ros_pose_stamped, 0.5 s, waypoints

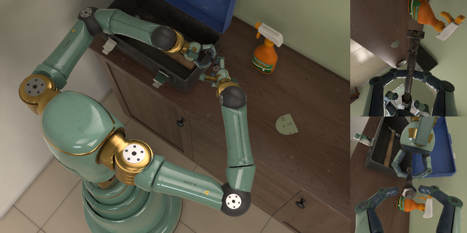R 407 -175 275, 52 67 -53, 63 12 77, 26, tips 0 -19 85, 0 18 85. L 434 -154 247, 38 -72 -58, 78 -9 62, 3, tips 0 9 84, 0 -5 84. Camera -65 -473 1337, 25 26 -93, 60 -80 -6
right_pose: {position: {x: 0.4074, y: -0.1754, z: 0.2754}, orientation: {x: 0.455, y: 0.746, z: 0.482, w: 0.053}}
right_gripper: {position: 0.0262}
right_thumb: {thumb_x: 0.0000, thumb_y: -0.0190, thumb_z: 0.0846}
right_index: {index_x: 0.0000, index_y: 0.0182, index_z: 0.0851}
left_pose: {position: {x: 0.4345, y: -0.1543, z: 0.2469}, orientation: {x: 0.736, y: 0.498, z: -0.048, w: 0.457}}
left_gripper: {position: 0.0026}
left_thumb: {thumb_x: 0.0000, thumb_y: 0.0088, thumb_z: 0.0838}
left_index: {index_x: 0.0000, index_y: -0.0048, index_z: 0.0844}

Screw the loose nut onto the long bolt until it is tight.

right_pose: {position: {x: 0.4075, y: -0.1755, z: 0.2759}, orientation: {x: 0.010, y: 0.873, z: 0.388, w: 0.296}}
right_gripper: {position: 0.0265}
right_thumb: {thumb_x: 0.0000, thumb_y: -0.0189, thumb_z: 0.0846}
right_index: {index_x: 0.0000, index_y: 0.0181, index_z: 0.0852}
left_pose: {position: {x: 0.4344, y: -0.1543, z: 0.2471}, orientation: {x: 0.736, y: 0.498, z: -0.048, w: 0.457}}
left_gripper: {position: 0.0000}
left_thumb: {thumb_x: 0.0000, thumb_y: -0.0051, thumb_z: 0.0729}
left_index: {index_x: 0.0000, index_y: 0.0163, index_z: 0.0634}
